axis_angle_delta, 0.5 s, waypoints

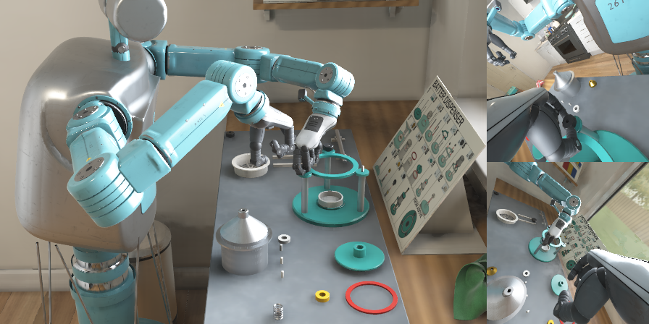R 450 -291 273, 0 0 -100, 77 64 0, 13, tips 17 27 106, 17 67 108, 6 43 74. L 532 -60 130, -1 0 -100, 51 86 0, 9, tips 18 -29 106, 18 -64 108, 7 -44 63. Base. Camera 437 -1473 865, -3 89 -45, 100 2 -3

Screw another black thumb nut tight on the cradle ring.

right position: 0.0 0.0 0.0; gripper: 1.3; thumb: 0.0 0.0 0.0; index: 0.0 0.0 0.0; middle: 0.0 0.0 0.0
left position: -0.1 0.0 0.0; rotation: 0.00 -0.02 -1.00 16.2; gripper: 0.0; thumb: 0.0 -0.3 -0.2; index: 0.1 0.7 -0.3; middle: 0.0 0.0 0.0
base: 0.0 0.0 0.0
